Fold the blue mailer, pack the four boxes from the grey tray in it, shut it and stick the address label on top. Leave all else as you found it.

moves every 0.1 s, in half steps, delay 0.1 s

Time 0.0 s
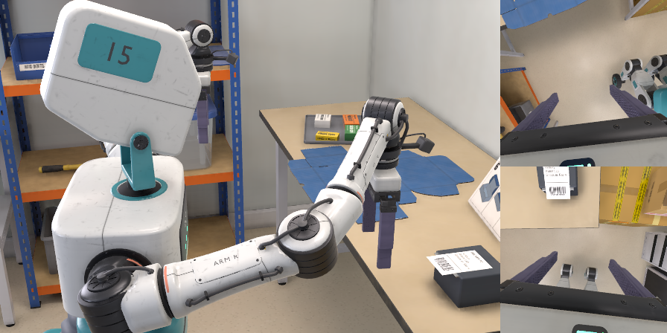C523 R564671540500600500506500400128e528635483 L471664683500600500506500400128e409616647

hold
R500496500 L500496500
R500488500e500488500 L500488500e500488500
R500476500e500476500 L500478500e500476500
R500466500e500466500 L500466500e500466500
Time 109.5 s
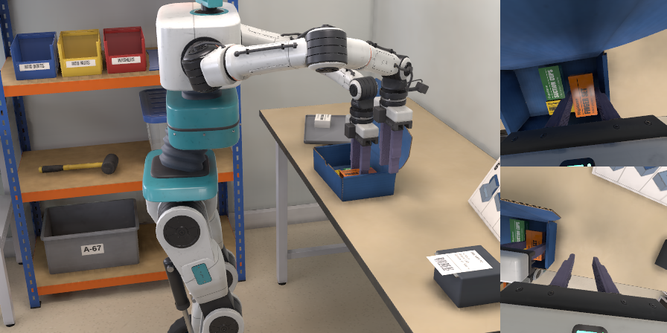C523 R592682661500600500527500404044e545590608 L579709701500600500526500403051e541630765

L499526502500500500514
L499514502500500500508
hold
hold
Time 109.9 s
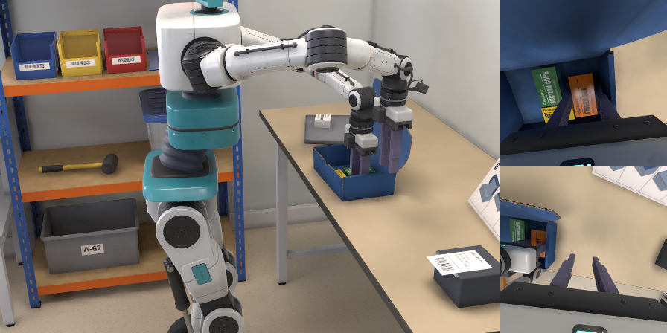C523 R592682661500600500527500404044e545590608 L579715702500600500526500403065e540633764

hold
hold
L500496500
L499462502
L499418504500500500505
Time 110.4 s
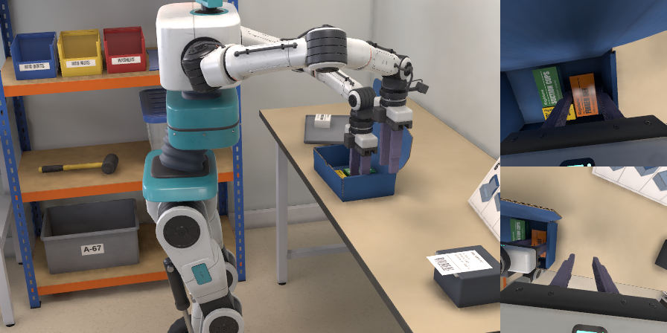C523 R592682661500600500527500404044e545590608 L579714702500600500526500403059e540631765

L496398513e511450531
L492404525500502500506e508448540
L483438555499504502500e498468566
L473476586499504502505e486488592
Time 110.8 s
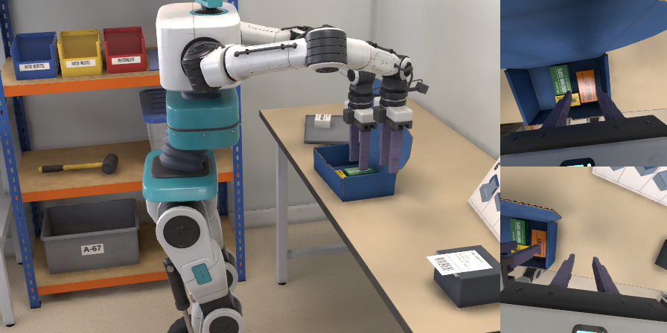C523 R592682661500600500527500404044e545590608 L578696705501600500526499403065e542623771

L467496603501504503500e474498603
L464500608501506503505e465498604
L464502608501506503500e457496602
L466504609501506503505e451496596
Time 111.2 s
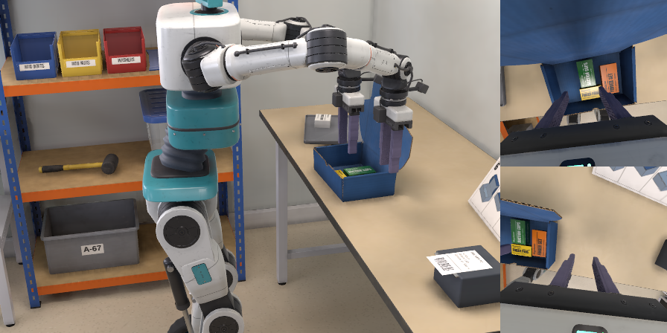C523 R592682661500600500527500404044e545590608 L570692729501600499521499402075e534621799

L466502607501506503500e444494591
L467500605501506503504e440492584
L469500605502506501500e433490579
L471500606502506501500e429492572
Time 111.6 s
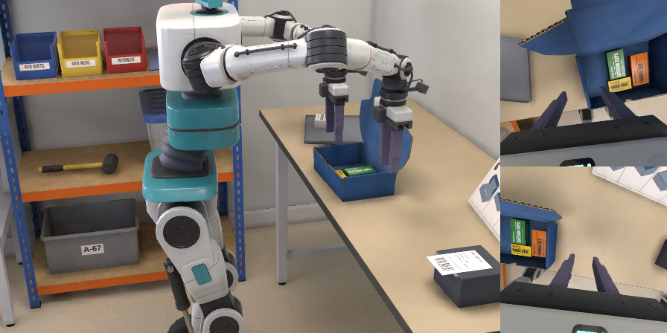C523 R592682661500600500527500404044e545590608 L564692749501600499518499402084e524620813

L477502606501506503500e427490565
L485504606501508503500e431490554
L494506605500510500500e436490543
L500510605500512500505
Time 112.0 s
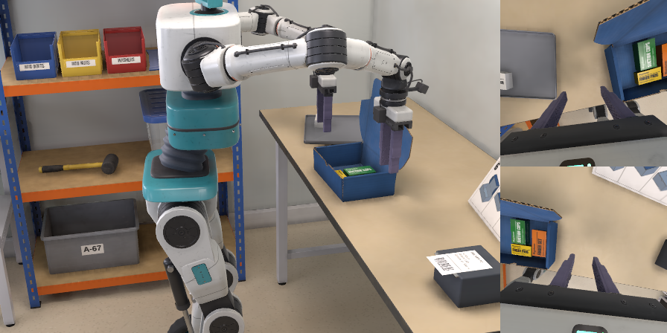C523 R592682661500600500527500404044e545590608 L559693775500600499511499401084e504617830

L506514607502512501500
L512514609502512501500
L514512609502512501500
L513512611502512501497
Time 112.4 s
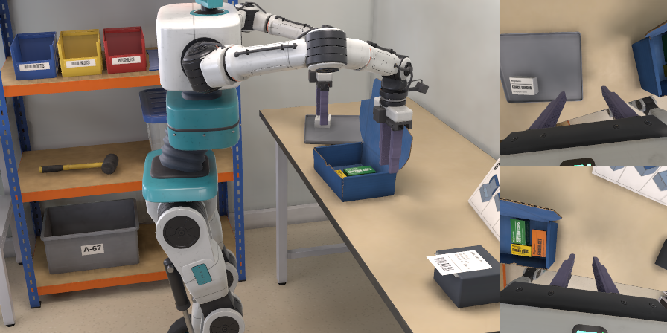C523 R592682661500600500527500404044e545590608 L560695799500600499502499400089e494616835

L513514611500512500500
L513514611501512498500
L512514609503512499500e491496503
L509512605503512499500e497496501
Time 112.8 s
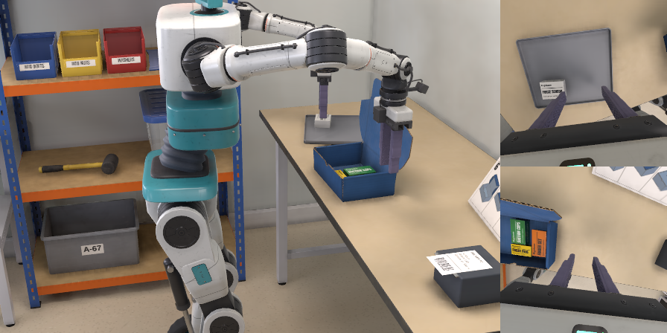C523 R592682661500600500527500404044e545590608 L563698824500600499493499400086e491616836

L508508588503510499500e504500499
L504506566502508501500e505502497
L503502537e507500498
hold
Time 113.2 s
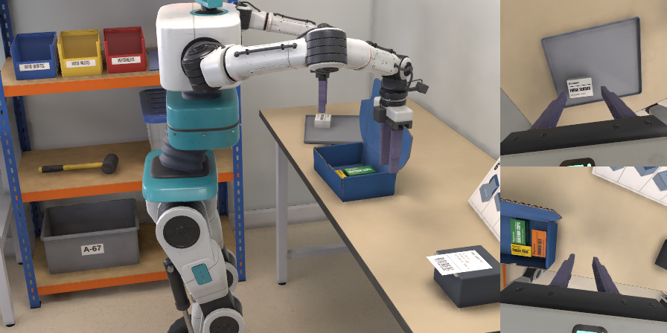C523 R592682661500600500527500404044e545590608 L564700841500600499486499401086e492616836

L501500503
hold
L500502500
L503520499
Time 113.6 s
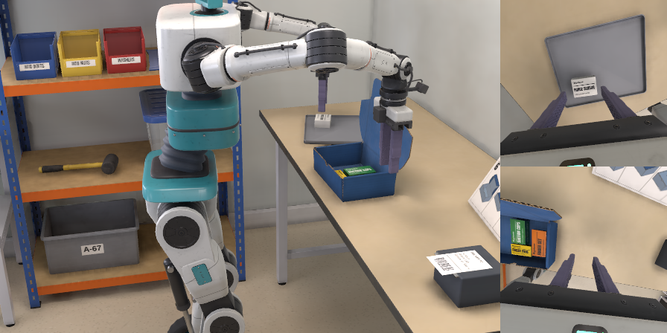C523 R592682661500600500527500404044e545590608 L564700842500600499486499401086e492616836

L503544499
L503556499
L503556499
L503544499
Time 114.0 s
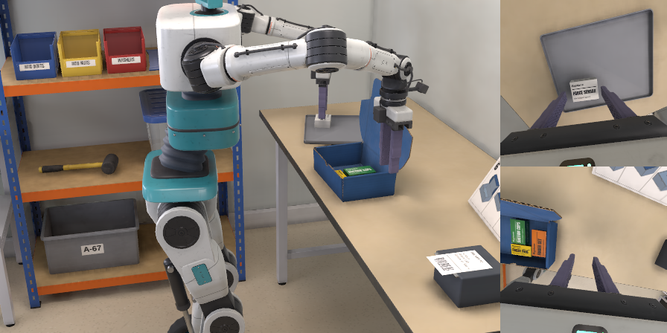C523 R592682661500600500527500404044e545590608 L565710842499600499486499401086e494620835

L501532498
L501518498
hold
hold
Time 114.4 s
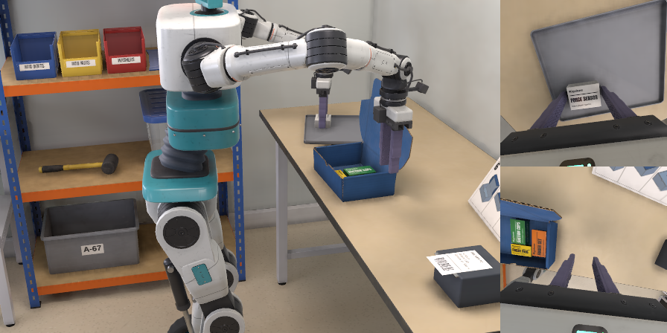C523 R592682661500600500527500404044e545590608 L565716841499600499486499401086e495622834

L500500500501500498470
hold
hold
hold
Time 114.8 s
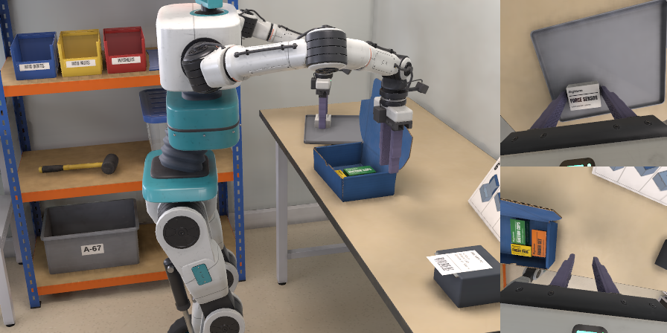C523 R592682661500600500527500404044e545590608 L565716841500600500486500401086e495622834

hold
hold
L500498500
L500480500
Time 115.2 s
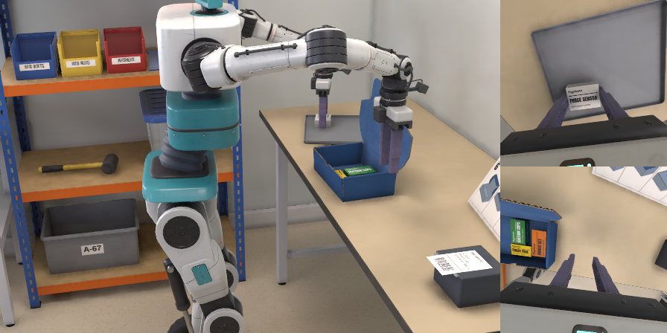C523 R592682661500600500527500404044e545590608 L565716841500600500486500401070e495622834

L500456500
L501440498
L501438498
L500450500
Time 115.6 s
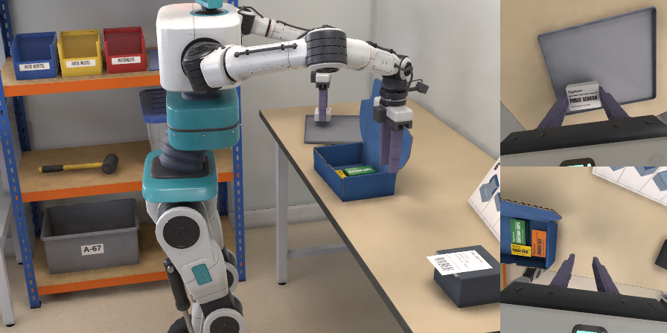C523 R592682661500600500527500404044e545590608 L565706841501600500486500401069e492618836

L500464500
L500480500
hold
L500498500
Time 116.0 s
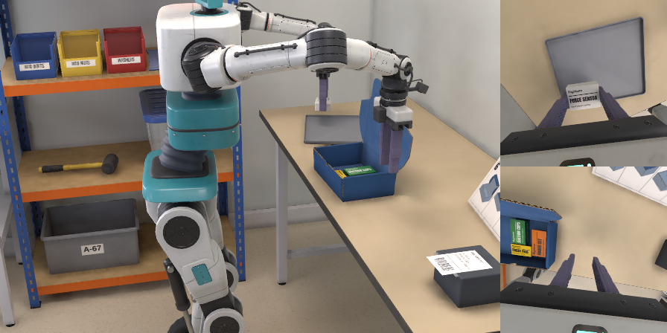C523 R592682661500600500527500404044e545590608 L565700841500600500486500401069e492617836

hold
hold
hold
L495494456500516500500e495490503
L487486414500532500500
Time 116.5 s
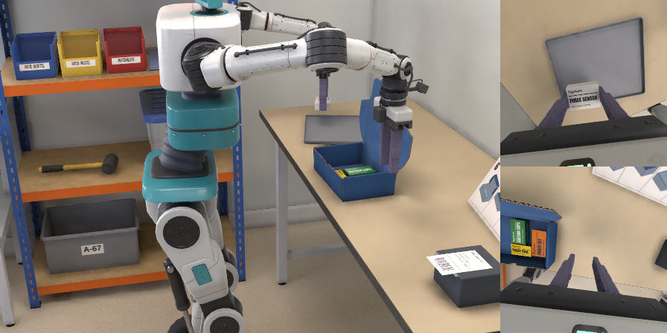C523 R592682662500600500527500404044e545590608 L565699838500600500481500402069e491616836

L484484398500538500500
L486486399497536501500
L486490399497536501500
L486490399499536502500
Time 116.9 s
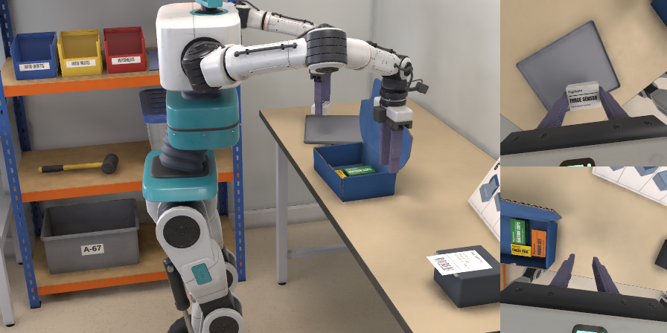C523 R592682661500600500527500404044e545590608 L562696815501600500454500411069e491616837

L486486399499536502500
L490484400500538500500e531494489
L488484400498536499500
L488486398497536501500
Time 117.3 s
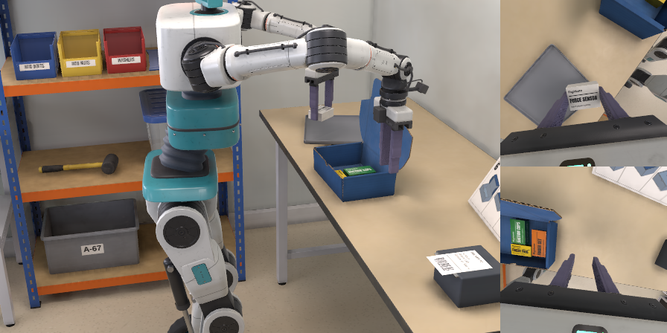C523 R592682661500600500527500404044e545590608 L559693793501600500432501427069e497615834

L491490396499536502500
L495492396500534500500
L503494396498530499500
L513498399498528499500e571502449
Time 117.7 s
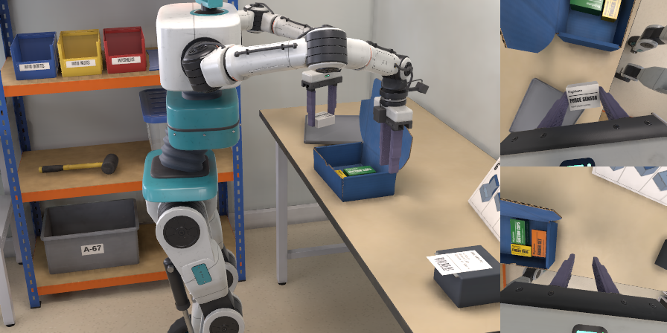C523 R592682661500600500527500404044e545590608 L558691771500600500415500447069e509617827

L523500402500526500500
L529498402500522500500
L531500401498522499500
L533506403498522499500
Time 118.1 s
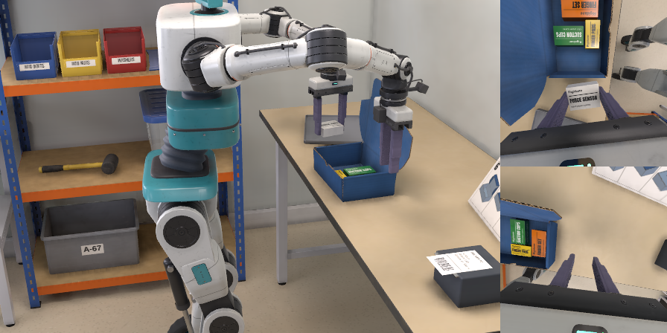C523 R592682661500600500527500404044e545590608 L563691752499600500408500462069e522618817

L528524417498518499500
L521546433499514497500
L512572462
L504588489500502500500e502538480
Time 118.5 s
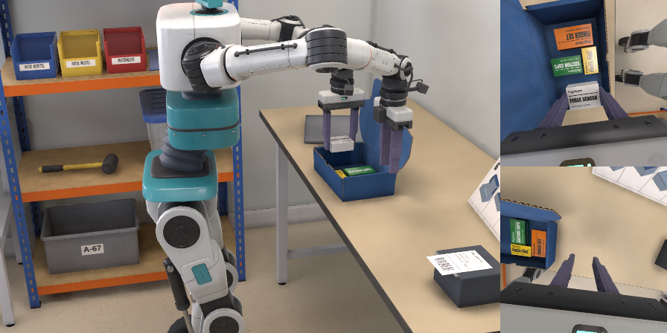C523 R592682661500600500527500404044e545590608 L569701734500600500404500474069e533624799

L499574502e496530492
L501548504e497518497
L501530503
L499522502501500498514
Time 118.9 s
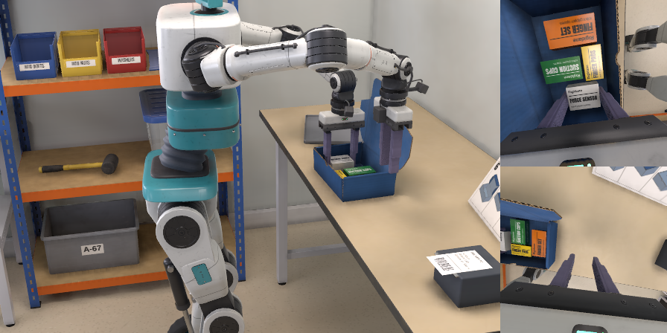C523 R592682661500600500527500404044e545590608 L569714734499600500403499474069e533629798

L499514502501500498508
hold
hold
R502500501500496500500 L500490500
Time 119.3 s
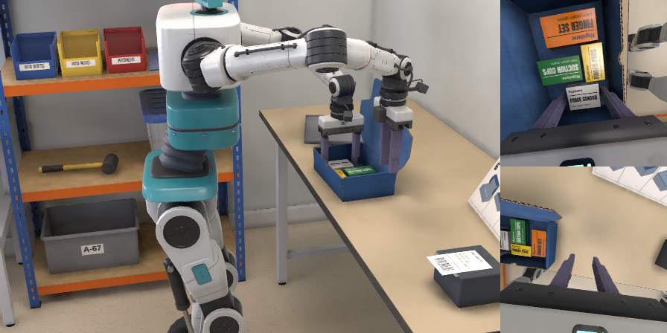C523 R592682661500600500527500404044e545590608 L569715735500600500403500474077e532630798

R513494506500474500500e505500510 L499454502
R521488513501450503500e510502520 L499414504500500500497
R526486517503438505500e513506525 L496398511497500501500
R527486515503436505500 L492404525493500502489
